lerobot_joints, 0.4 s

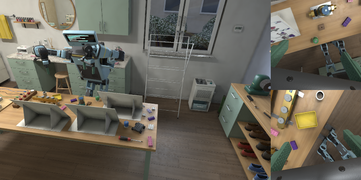R joints 138 60 -93 117 -70 101 -77, 407 -288 324, 0 -1 -100, -71 -70 0, 110. L joints 146 43 -93 94 119 -103 31, 465 224 424, 1 -9 -100, -39 -92 8, 110. Torso joints 445. Base. Camera 1709 948 1057, -84 -19 -52, -24 97 3
{"right_j1.pos": 137.6, "right_j2.pos": 60.4, "right_j3.pos": -93.0, "right_j4.pos": 116.9, "right_j5.pos": -70.2, "right_j6.pos": 101.4, "right_j7.pos": -76.5, "right_grip.pos": 100, "left_j1.pos": 145.6, "left_j2.pos": 43.4, "left_j3.pos": -93.2, "left_j4.pos": 93.8, "left_j5.pos": 119.0, "left_j6.pos": -103.4, "left_j7.pos": 31.4, "left_grip.pos": 100, "t1.pos": 445.2, "forward.pos": 0.0, "left.pos": 0.0, "turn_left.pos": 0.0}

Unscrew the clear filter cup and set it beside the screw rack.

{"right_j1.pos": 137.9, "right_j2.pos": 60.4, "right_j3.pos": -92.8, "right_j4.pos": 116.9, "right_j5.pos": -70.1, "right_j6.pos": 101.6, "right_j7.pos": -76.5, "right_grip.pos": 100, "left_j1.pos": 148.5, "left_j2.pos": 39.9, "left_j3.pos": -96.7, "left_j4.pos": 94.0, "left_j5.pos": 119.4, "left_j6.pos": -104.4, "left_j7.pos": 26.2, "left_grip.pos": 100, "t1.pos": 443.7, "forward.pos": 0.0, "left.pos": -0.2, "turn_left.pos": 0.0}
